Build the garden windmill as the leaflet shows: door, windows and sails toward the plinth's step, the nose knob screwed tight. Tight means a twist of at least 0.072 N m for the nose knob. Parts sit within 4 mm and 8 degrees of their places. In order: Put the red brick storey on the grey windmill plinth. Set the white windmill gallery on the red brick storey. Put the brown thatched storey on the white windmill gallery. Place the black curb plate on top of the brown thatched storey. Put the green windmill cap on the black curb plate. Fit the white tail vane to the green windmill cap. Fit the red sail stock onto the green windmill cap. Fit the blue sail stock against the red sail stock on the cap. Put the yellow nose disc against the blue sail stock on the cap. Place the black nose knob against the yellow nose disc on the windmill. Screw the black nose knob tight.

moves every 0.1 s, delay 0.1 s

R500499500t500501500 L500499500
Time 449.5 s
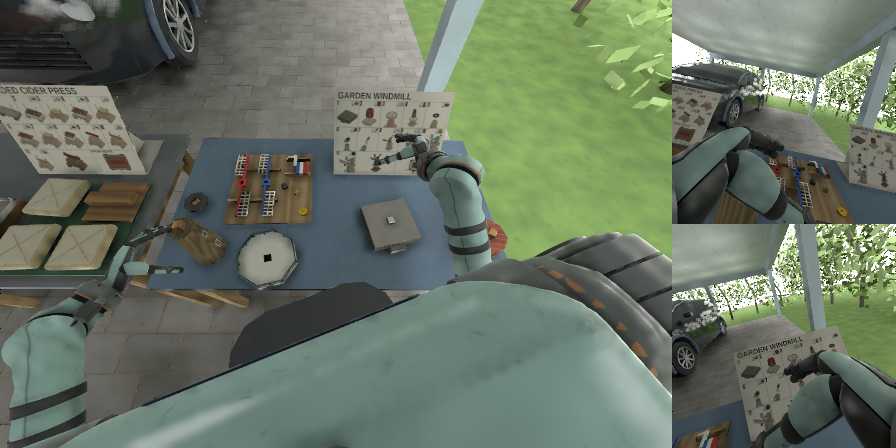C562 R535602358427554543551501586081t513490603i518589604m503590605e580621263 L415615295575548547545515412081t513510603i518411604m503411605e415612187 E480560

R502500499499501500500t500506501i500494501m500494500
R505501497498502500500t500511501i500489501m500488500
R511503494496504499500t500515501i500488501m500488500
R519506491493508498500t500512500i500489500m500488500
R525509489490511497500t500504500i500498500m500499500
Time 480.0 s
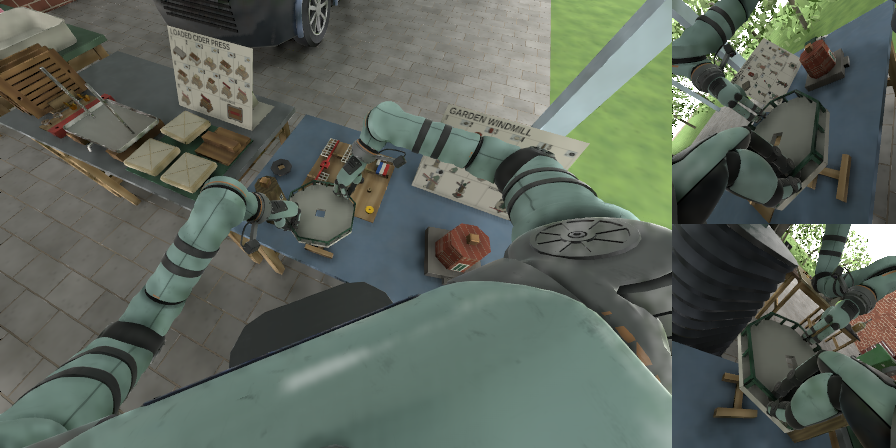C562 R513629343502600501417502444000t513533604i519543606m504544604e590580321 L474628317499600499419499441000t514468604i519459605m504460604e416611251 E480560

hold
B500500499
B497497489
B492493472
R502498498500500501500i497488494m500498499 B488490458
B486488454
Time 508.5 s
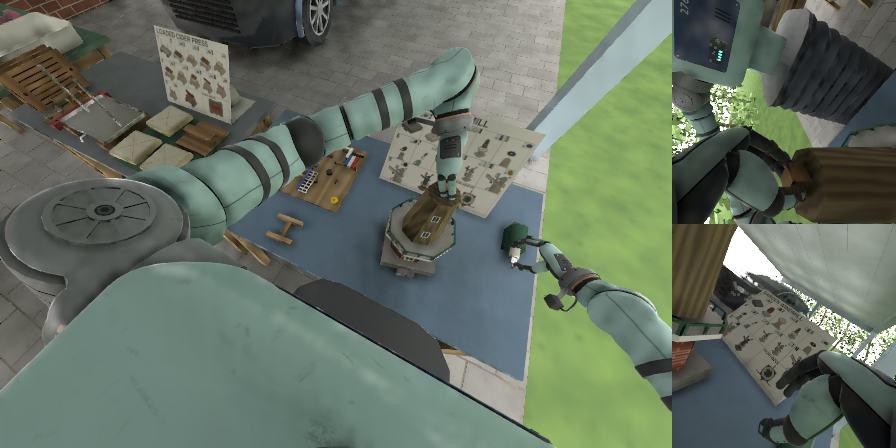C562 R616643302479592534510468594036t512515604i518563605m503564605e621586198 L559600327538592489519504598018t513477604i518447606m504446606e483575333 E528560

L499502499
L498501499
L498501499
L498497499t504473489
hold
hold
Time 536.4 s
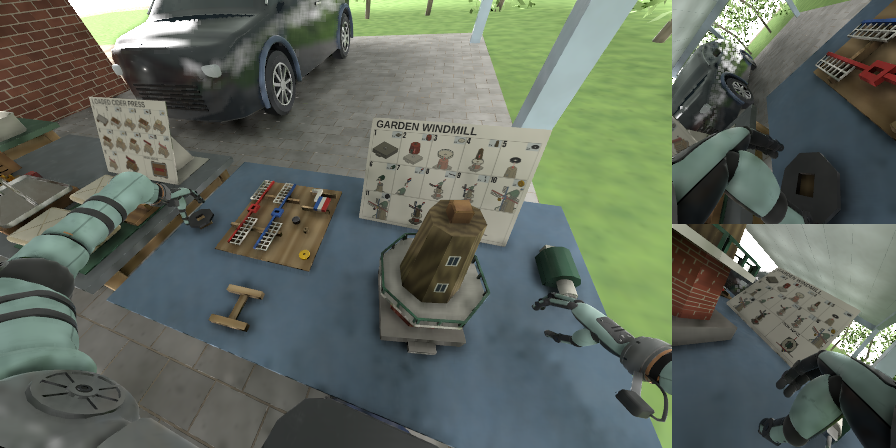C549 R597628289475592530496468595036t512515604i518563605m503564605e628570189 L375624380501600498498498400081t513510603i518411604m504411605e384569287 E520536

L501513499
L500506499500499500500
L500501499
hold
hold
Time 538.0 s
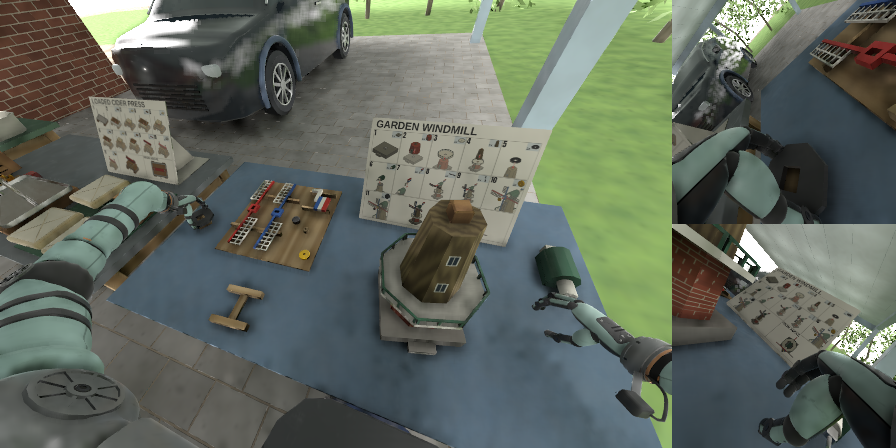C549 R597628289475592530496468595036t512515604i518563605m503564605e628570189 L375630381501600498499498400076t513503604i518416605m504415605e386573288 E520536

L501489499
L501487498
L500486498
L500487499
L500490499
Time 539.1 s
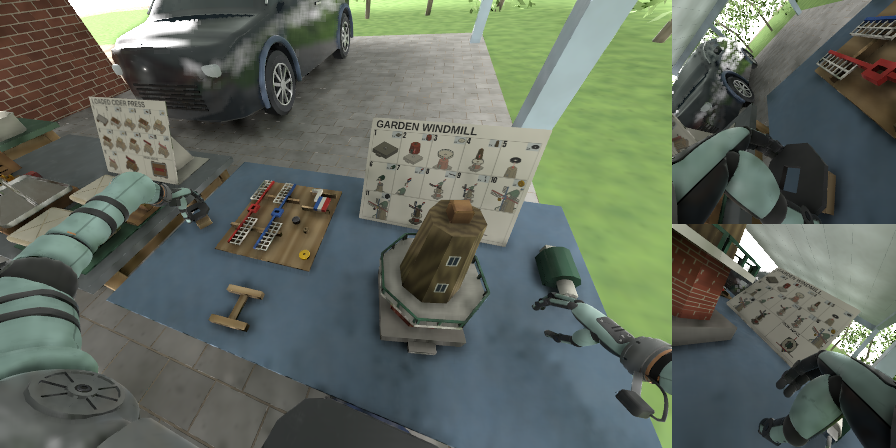C549 R597628289475592530496468595036t512515604i518563605m503564605e628570189 L375623381501600498499498400076t513503604i518416605m504415605e384569287 E520536

L519488493500503500500
L529484490500504500500
L537480488500506499500
L542476486500507499500t501483502
L545474485499507499500
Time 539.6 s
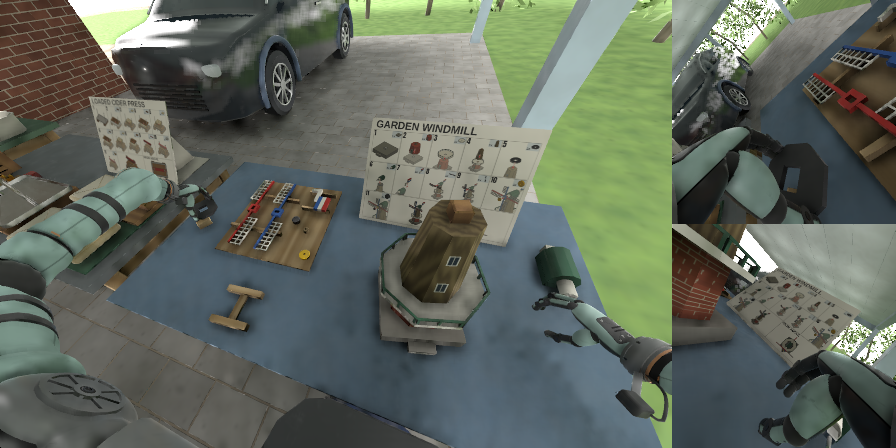C549 R597628289475592530496468595036t512515604i518563605m503564605e628570189 L388617377501600499492499400075t513503604i518416605m504415605e379562283 E520536

L546474485499507499500
L545474486500507499500
L544474486500507499500
L544474486499507499500
L544475486499507499500
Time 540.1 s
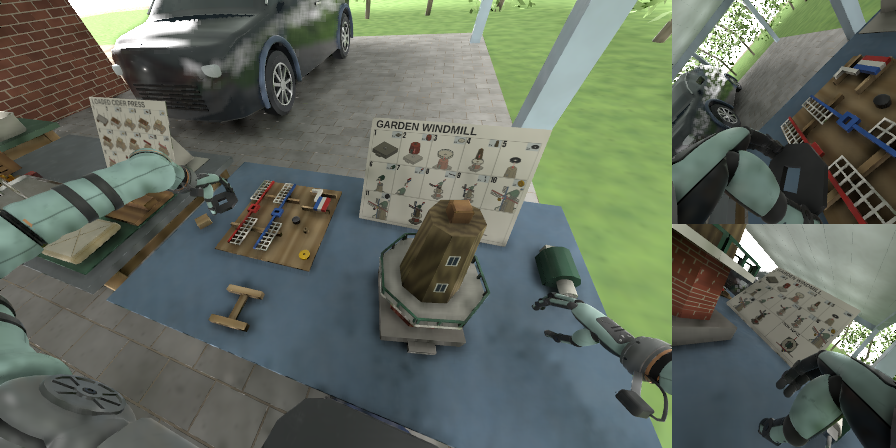C549 R597628290475592530496468595036t512515604i518563605m503564605e628570189 L412604370501600499480499402076t513504605i518416605m504415605e377550281 E520536

L545476485500507500500
L545476484500507499500
L543477482500507499500
L542477479500507499500
L540477477500507499500
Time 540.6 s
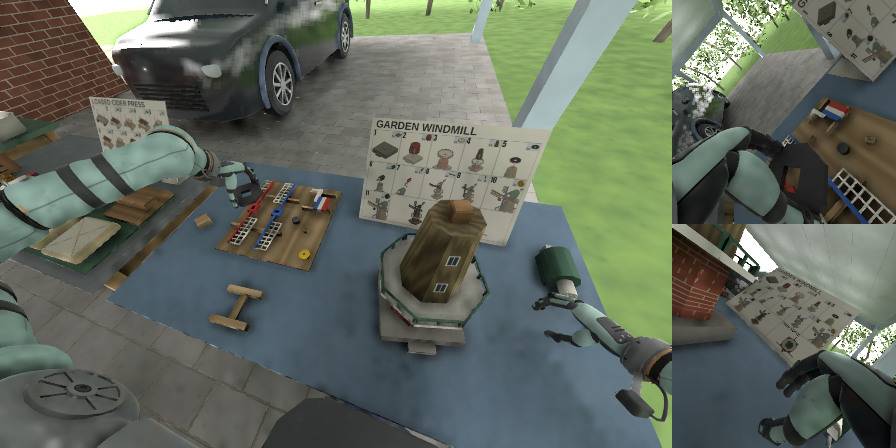C549 R597628289475592530496468595036t512515604i518563605m503564605e628570189 L437591362500600499467499406076t513504605i518416605m504415605e380547285 E520536

L539477476500507499500
L540477476500507499500
L541477476499507500500
L540477477499507500500
L539477477500507499500
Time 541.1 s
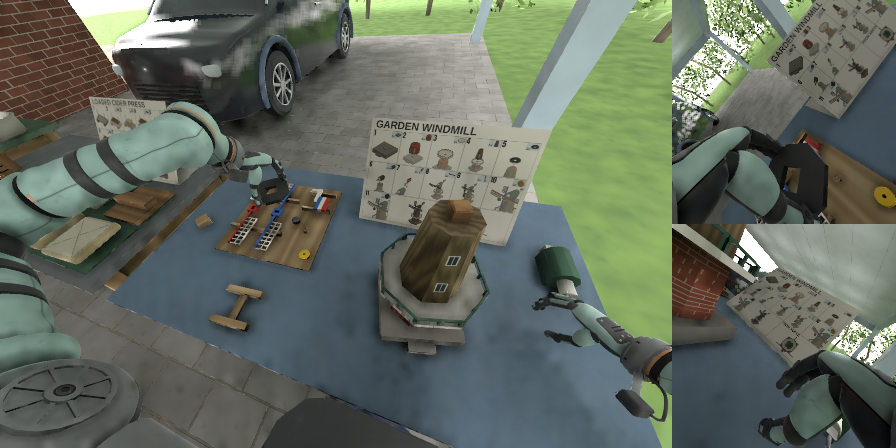C549 R597628290475592530496468595036t512515604i518563605m503564605e628570189 L460579349500600499455499411076t513504605i518416605m504415605e385547292 E520536

L539477477500507499500
L540477477500507499500
L540476475500507499500
L539475474500507500500
L540475474500507500500
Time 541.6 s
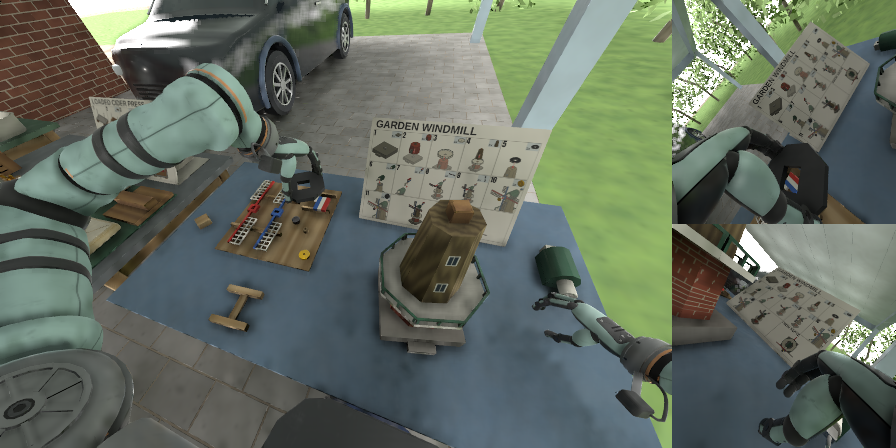C549 R597628289475592530496468595036t512515604i518563605m503564605e628570189 L480569338501600499445500417076t513504605i518416605m504415605e398546306 E520536

L541476475499507499500
L540478476499506499500e543491521
L540479476500506499500e544490518
L541479476500507499500
L541478475500507499500
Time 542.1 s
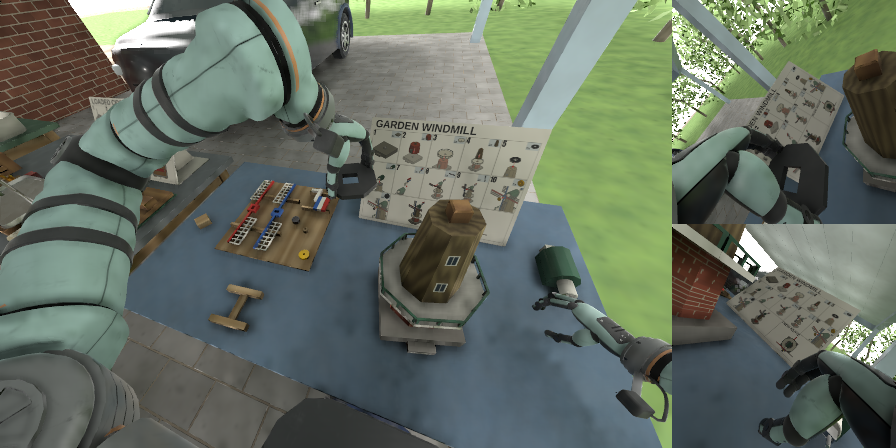C549 R597628289475592530496468595036t512515604i518563605m503564605e628570188 L505555323500600498434499425076t513504605i518416605m504415605e420539318 E520536

L540481475500506499500
L540485474500504499500t502483501i499510502
L538490473500503499500e545488500
L535495473e541491498
L527499478e533495497
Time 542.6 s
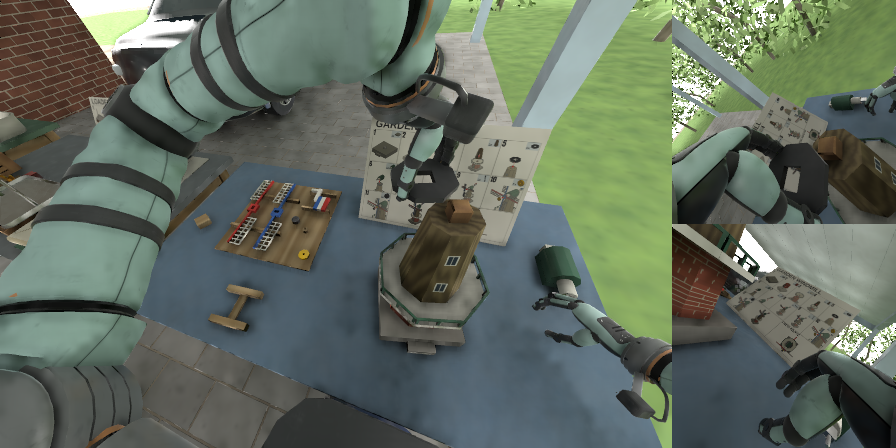C549 R597628289475592530496468595036t512515604i518563605m503564605e628570188 L528547310500600498427499432076t514503605i517415605m504415605e445528321 E520536

L518503485
L509504492t499484501
L502503497
hold
hold
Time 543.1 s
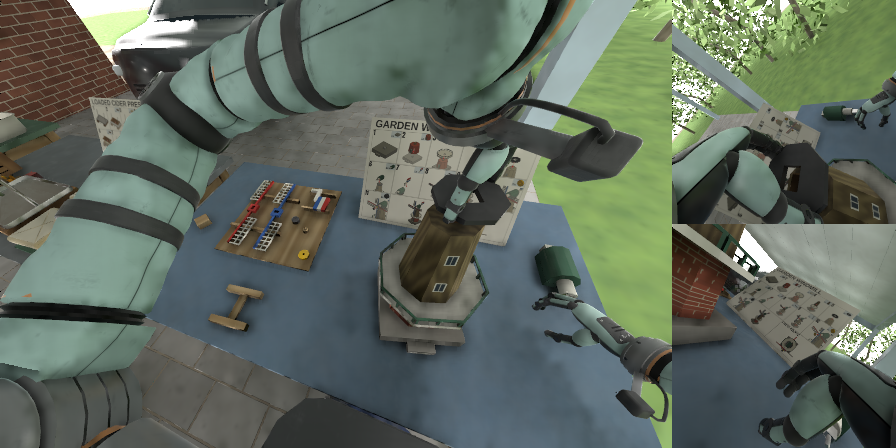C549 R597628289475592530496468595036t512515604i518563605m503564605e628570188 L537548303500600498427499432076t514503605i517415605m504415605e455526320 E520536

hold
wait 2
L497499500
hold
L498498500
hold
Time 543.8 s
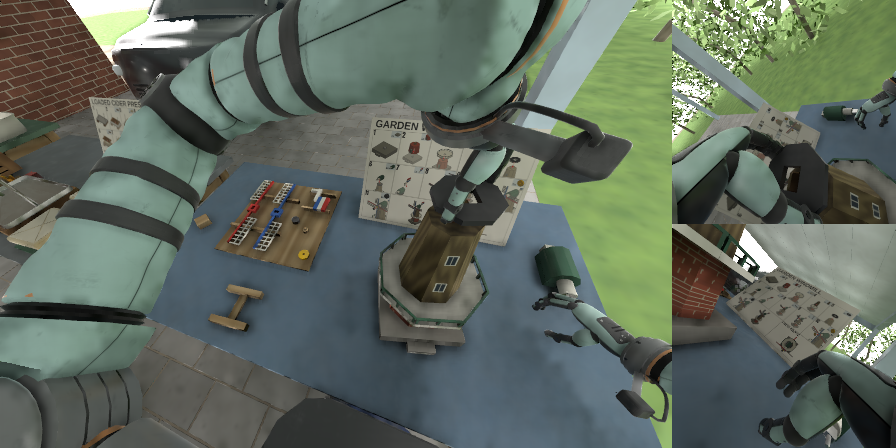C549 R597628289475592530496468595036t512515604i518563605m503564605e628570188 L537548303501600498427499432076t514503604i517415605m504415605e455527320 E520536

Lt499484501
hold
L498500500
L498502501500501499500
L498503501
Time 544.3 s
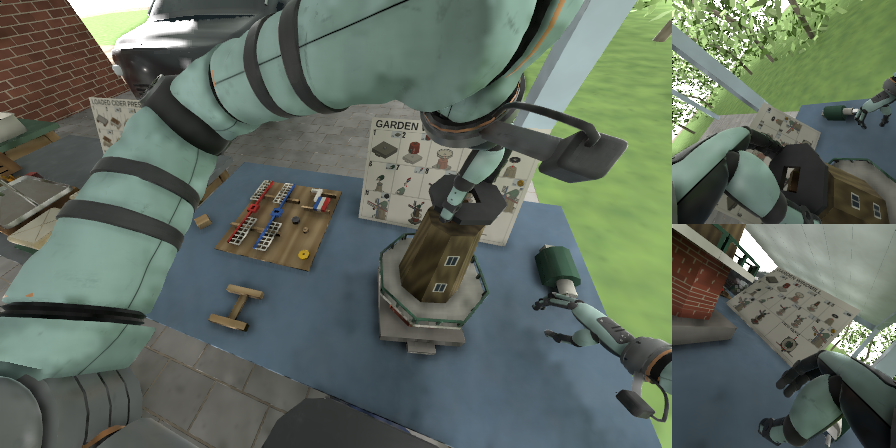C549 R597628289475592530496468595036t512515604i518563605m503564605e628570188 L537549303501600498427499432076t513503604i517415605m504415605e455527320 E520536

L498504501
L499504501499501499500
L499504500
L498504499500500500500
L498504499
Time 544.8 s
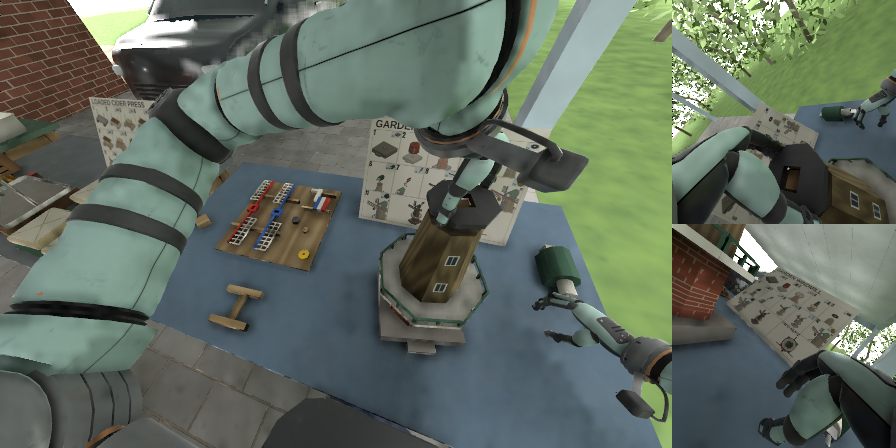C549 R597628289475592530496468595036t512515604i518563605m503564605e628570188 L537552304502600497426500433076t513503604i517415605m504415605e454531321 E520536

L499504499
L499504499
L498504499
L498504500
L498504500
